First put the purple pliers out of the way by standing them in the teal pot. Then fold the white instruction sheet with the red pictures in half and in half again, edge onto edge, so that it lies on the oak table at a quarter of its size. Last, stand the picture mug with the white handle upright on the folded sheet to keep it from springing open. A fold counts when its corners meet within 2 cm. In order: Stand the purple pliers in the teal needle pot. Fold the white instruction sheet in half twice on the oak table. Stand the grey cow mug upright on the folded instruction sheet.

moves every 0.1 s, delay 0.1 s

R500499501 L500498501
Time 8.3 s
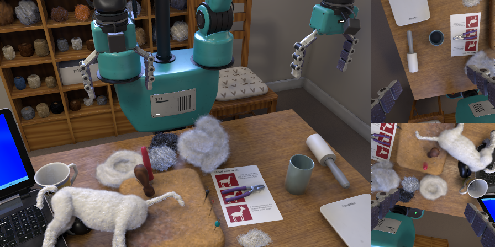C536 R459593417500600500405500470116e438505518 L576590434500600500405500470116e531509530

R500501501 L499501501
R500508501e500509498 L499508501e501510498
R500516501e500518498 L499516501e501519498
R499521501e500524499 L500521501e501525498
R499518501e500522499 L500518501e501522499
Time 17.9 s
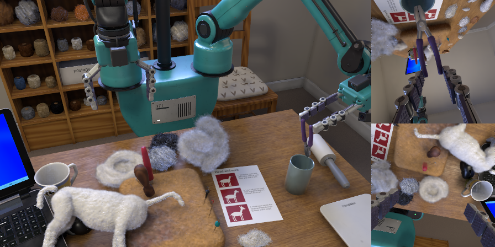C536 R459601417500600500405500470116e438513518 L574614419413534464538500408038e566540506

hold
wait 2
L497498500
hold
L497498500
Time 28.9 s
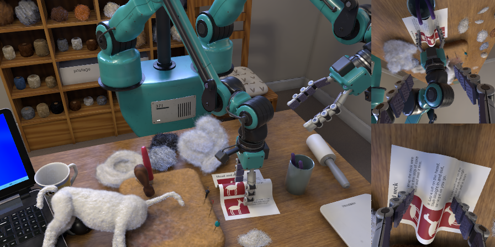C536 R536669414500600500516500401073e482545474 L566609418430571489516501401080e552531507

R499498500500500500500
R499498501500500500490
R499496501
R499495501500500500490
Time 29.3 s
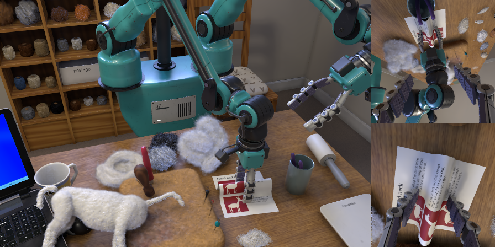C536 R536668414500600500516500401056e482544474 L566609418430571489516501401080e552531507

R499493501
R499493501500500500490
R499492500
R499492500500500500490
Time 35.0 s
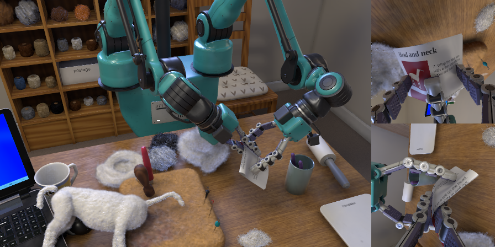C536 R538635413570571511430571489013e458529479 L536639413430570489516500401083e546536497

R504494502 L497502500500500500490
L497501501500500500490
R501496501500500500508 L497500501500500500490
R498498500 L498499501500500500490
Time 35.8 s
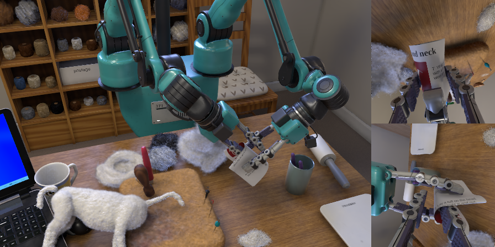C536 R537633413570571511430570489026e458528480 L535640413430570489516501401044e546536496

R476476497
R473473497
R473472496
R474473497
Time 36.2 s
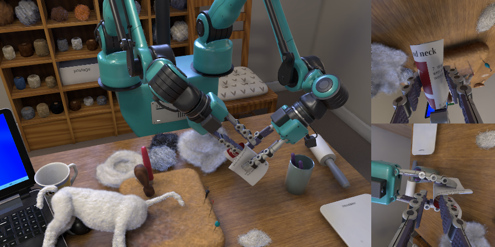C536 R530626412570571511430570489026e454525484 L535640413430571489516501401042e546536496

R478476497
R485483498
hold
hold
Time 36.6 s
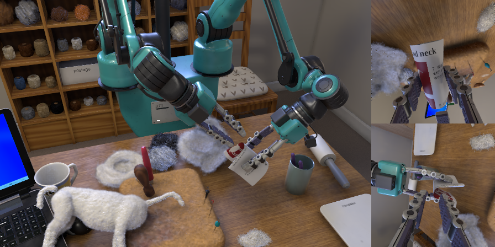C536 R523619411570571511430570489026e450522488 L535640413430571489516501401042e546536496

R499498501
hold
hold
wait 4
R498499501488488498510 L500498500500500500490
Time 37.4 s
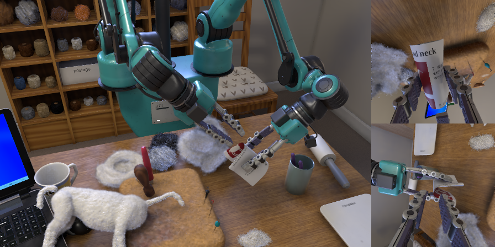C536 R523619411570571511430570489026e449522488 L535640413430571489516501401042e546536496

R496501501475475496520 L499498500500500500490
R494503500462461493500 L499498500500500500490
R493507500454453492520 L499499501500500500490
R493511500449449492500 L500499501499500500490
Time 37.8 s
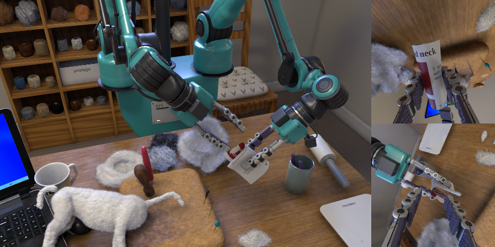C536 R522620411570571511441565452049e449522488 L535640413430571489516501401029e546536496

R493515500447447491500 L500499501499500500490
R497519500447446491500 L500498501500500500490
R501523501450449492500 L499498501500500500493
R509526502463463494500 L499498501500500500494
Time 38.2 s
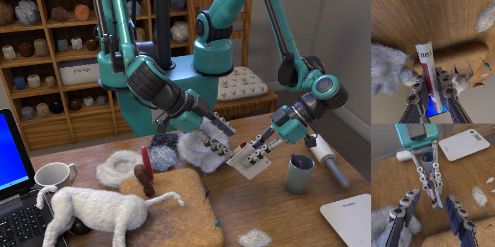C536 R520625411570570511490525404050e449523485 L535640413430571489516500401009e546536496

R515527504479479497492
R517522504 L500498501500500500495
R515517504497497500460
R509509503499499500460
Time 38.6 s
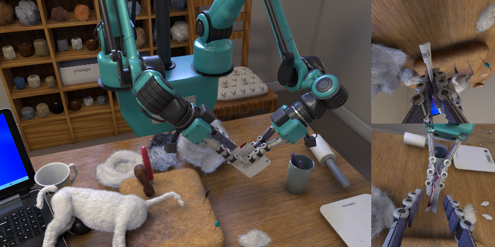C536 R525634411570570511515501401038e452527480 L535640413430571489516500401002e546536497

R504504501499500500471
R501500501
hold
R500499501
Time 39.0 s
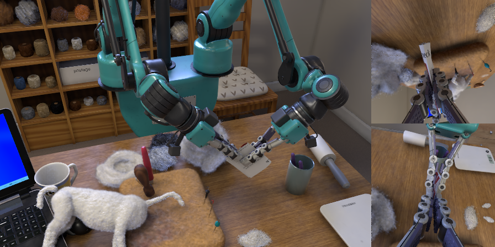C536 R526635412570570511516500401002e454528479 L535640413430571489516500401002e546536496

hold
hold
R499498501
hold
hold
R500499501
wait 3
L499498501500500500526
hold
hold
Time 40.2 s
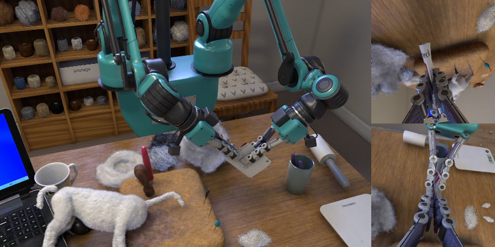C536 R526635412570570511516500401002e454528479 L535640413430571489516500401002e546536496

hold
hold
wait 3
L502497501
L505495501
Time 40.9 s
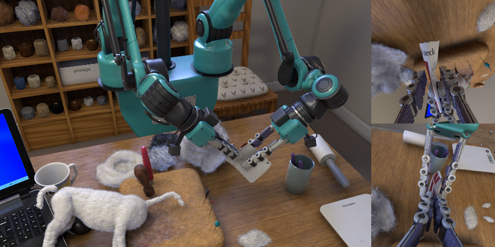C536 R526635412570571511516500401002e454528479 L535640413430571489516501401028e546536496

L510491502
L516488503
L519487504500500500496
L518488504
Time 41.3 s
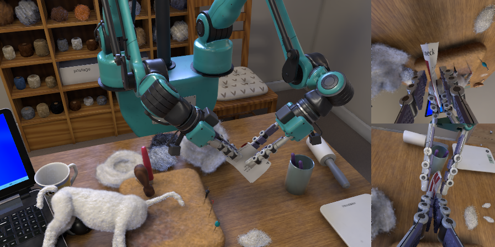C536 R526635412570571511516500401002e454528479 L538638413430571489516501401028e546536497

L514490503500500500472
L508494502
hold
hold
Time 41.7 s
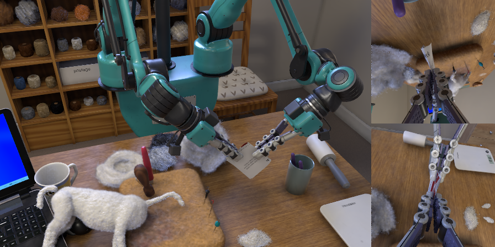C536 R527635412570570511516500401002e454528479 L543635414430571489516501401002e548535499

hold
L500498501
hold
hold
R498498500500500501534
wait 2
R498498501
hold
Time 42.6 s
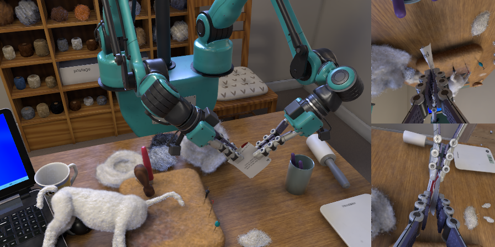C536 R527635412570571511516500401022e454528479 L543635414430571489516501401002e548535499

hold
R499498501500500500504
R498497500
R492489500 L499499501
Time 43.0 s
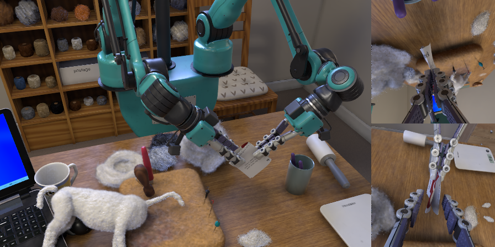C536 R526635412570571511516500401040e454528479 L543635414430571489516501401002e548535499

R482476498
R479472498
R483478498
hold
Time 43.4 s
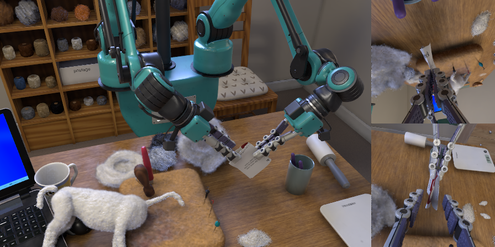C536 R522630411570571511516500401040e451525482 L543635414430571489516501401002e548535499

R497495500
hold
hold
hold
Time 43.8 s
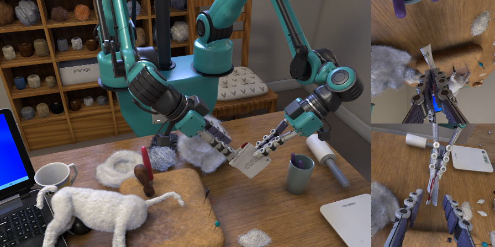C536 R520627411570571511516500401040e450524483 L543635414430571489516501401002e548535499

R488487500502507502500 L499504504492506496500
R475476498505515505503 L499510508484511493500
R460466498508523509500 L498514511477516489500
R451463498510528511510 L498516513475518487500
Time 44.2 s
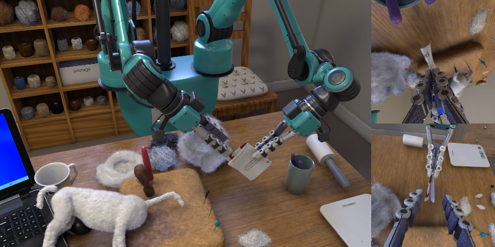C536 R516624410568573507507504400040e448522487 L543638415432572487509490401002e548535499

R446467497511531512500 L499517513474519486500
R444474496511532513512 L499518513473519486500
R442483496511532513500 L500518513473519486500
R442489496511533513513 L499518513473520486500
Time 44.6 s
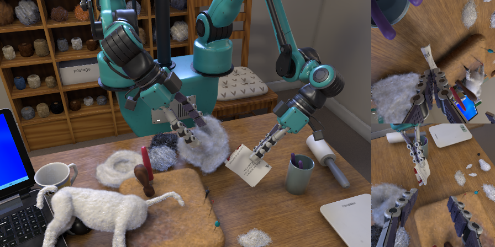C536 R499614409558581495473514405061e442516501 L542644419440577478486463408002e546532503

R441494496511533513500 L499517513473520486500
R441496497512533513514 L499517513473520486500
R441497497512533514500 L499517513473519486500
R440497497512533514514 L500519513474518487500
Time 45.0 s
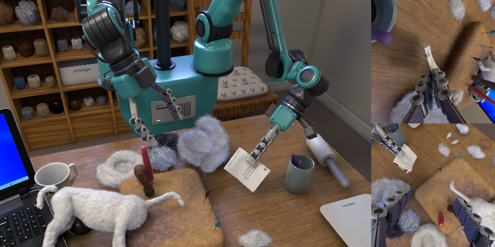C536 R481612408543589488439519423085e439514510 L542650423445577467461442429002e546530504

R440497497511533514500 L504524514479515489500
R440497496511533514513 L509529515485511492500
R438499496511532514500 L513530515
R435501496512532514508 L514527515
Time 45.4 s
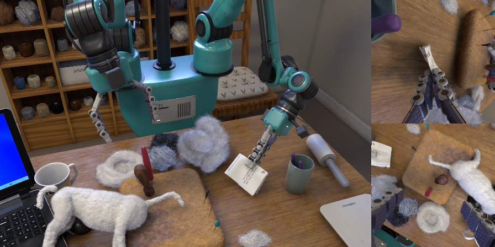C536 R462611406525596487414517452107e437513513 L543658427448574458444433451002e549533502

R431504496511530513500 L514523513
R429507497510527512503 L512518512500501499521
R428512497508523510500 L507507507
R429516497506518508500 L501496502500500499540
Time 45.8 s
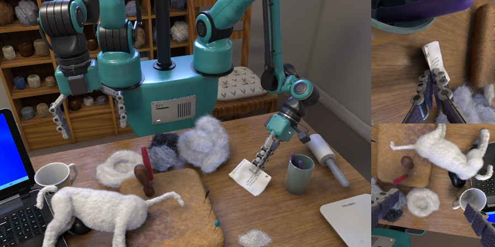C536 R441613405510599493402508484116e436514510 L548666431448574458443433453002e555539499

R431519497505514506500 L497489498501500499540
R434519497504511505500 L496487498501500500530
R445517498504509505500 L504489505500500500500
R458513498503506504500 L515492513
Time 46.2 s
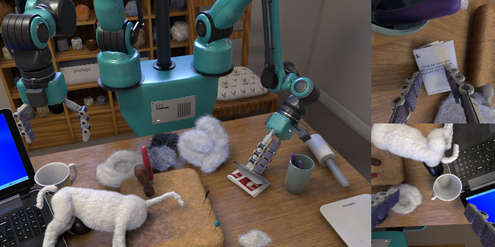C536 R419619404503600498400503500116e433516503 L547663431448575458442434452046e554537500

R475507499 L524489521
L528482524
R496500501500501501500 L526467522
L522455519
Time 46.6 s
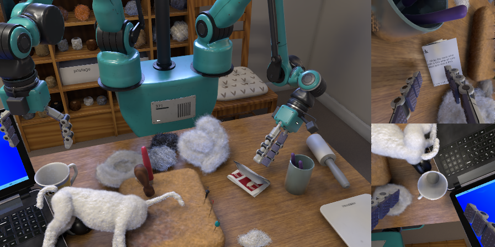C536 R411622403500600500400500504116e431517498 L554659436448574458442433453046e556535504

L516455514
L511462510
L506476506
R500499501 L503487503
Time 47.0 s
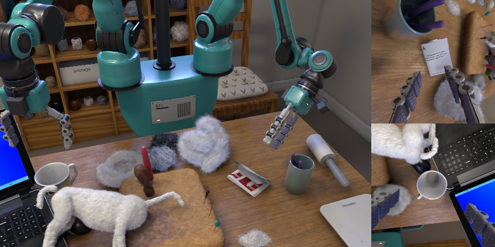C536 R411622403500600500400500505116e431517498 L560646441448575458442433453046e552527515

hold
hold
hold
hold
R499511501 L506483502
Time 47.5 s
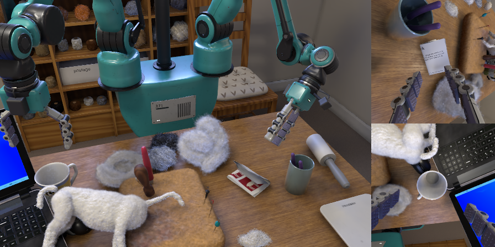C536 R411622403500600500400500504116e431517498 L560645441448574458442433453046e551525517

R499525501 L513467503
R499540502 L521451503501500499500
R499548502 L528444501503500496500
R499549502 L537445498507500492500
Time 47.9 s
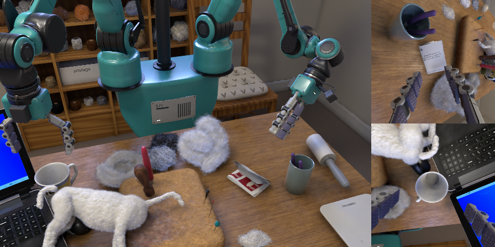C536 R411628403500600500400500505116e430518495 L564637442448575458442434453046e548522522

R499546501 L545450494510500488500
R499542501 L549457491513500484500
R500538501 L550464489514500482500
R500532501 L543471490512500484500
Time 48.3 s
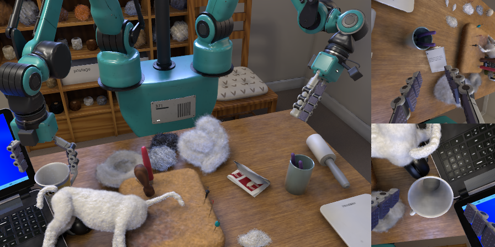C536 R410644404500600500400500505116e428522485 L576621440457584466435445447046e542518529

R500525501 L535478492510499487500
R500515501 L522486495506499491500
R500507502 L512492498
hold
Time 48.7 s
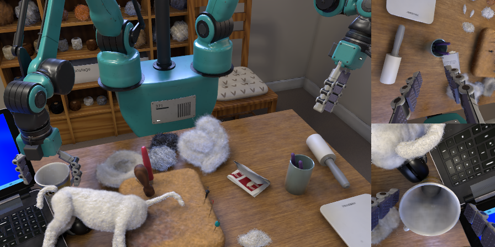C536 R410654404500600500400500505116e426526479 L588614437470593477429462441046e543519527

hold
hold
hold
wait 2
L501499501
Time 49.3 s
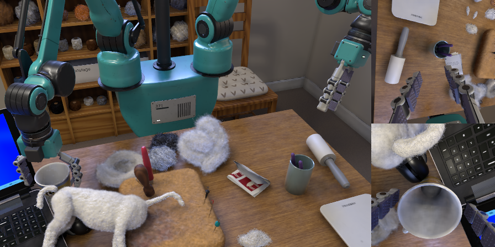C536 R410654404500600500400500505116e426526479 L590613437472593477428464441046e542519527

hold
hold
R500498500500500500460
R500498501500500500460
R500498501500500500460
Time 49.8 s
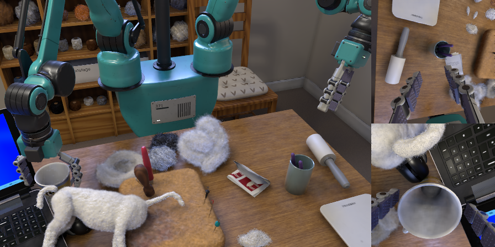C536 R410654404500600500400500505115e426526479 L590613437472593477428464441046e543519527

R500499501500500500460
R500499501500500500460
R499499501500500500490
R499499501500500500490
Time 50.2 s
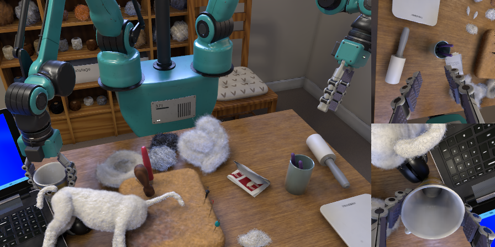C536 R411654404500600500400500504081e426526479 L590613437472593477428464441046e543519527

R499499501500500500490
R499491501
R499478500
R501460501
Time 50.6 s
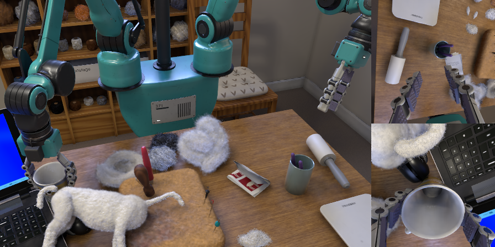C536 R410653404500600500400500504080e426526479 L590613436472593477428464441046e543519527

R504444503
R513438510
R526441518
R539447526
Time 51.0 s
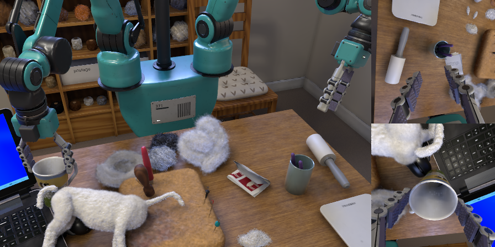C536 R412637405500600500400500505083e429521489 L590613437473593477428464441046e542519527

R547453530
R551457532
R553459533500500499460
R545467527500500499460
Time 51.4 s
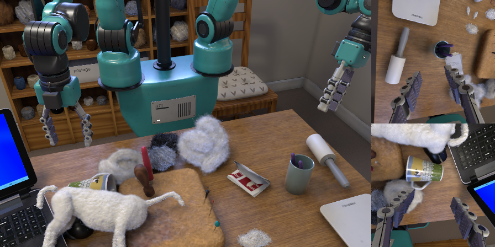C536 R427622414499600500400499505072e434515506 L590613437472593477428464441046e543519527

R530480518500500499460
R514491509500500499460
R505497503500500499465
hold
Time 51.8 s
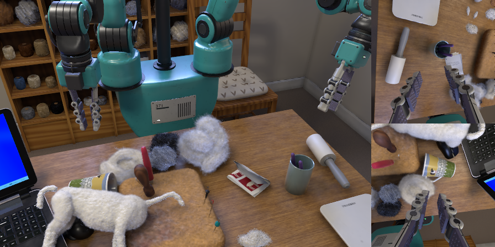C536 R436616419500600500400500505014e436513517 L590613437472593477428464441046e543519527

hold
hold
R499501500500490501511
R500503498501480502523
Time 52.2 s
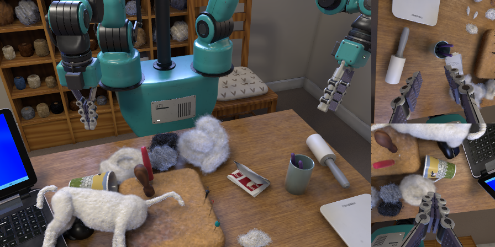C536 R437616419500600500400500504000e436513517 L590613437472593477428464441046e543519527

R500505497502471503500
R500506496502467504525
R500507496502465504500
R501507496502464504514
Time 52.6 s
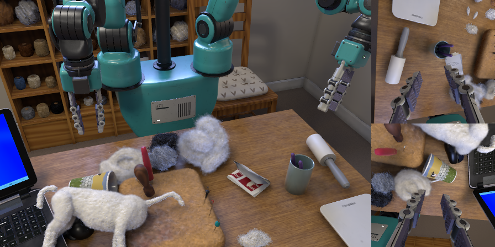C536 R437618418497600501403497474034e437513514 L590613437472593477428464441046e543519527

R501506497502464503500
R500506496502464503514
R500507496502465503500
R500507496502465504513
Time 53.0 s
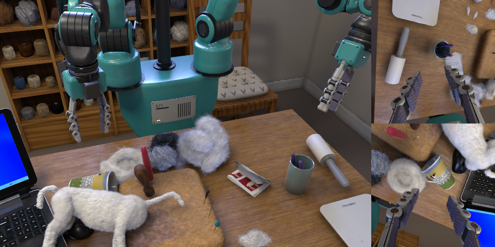C536 R437621417492600501421495439059e437514511 L590613437472593477428464441046e543519527

R500506496501464504500
R501506496501464503514
R501506497502464503500
R500508496502465504511
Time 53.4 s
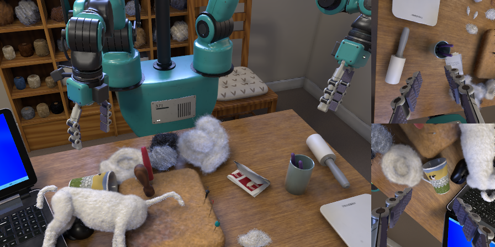C536 R437623415488599499451493413082e437514509 L590613437472593477428464441046e543519527

R500515495502466504500
R500524495502469503500
R500534494501477502500
R499542494501485501500
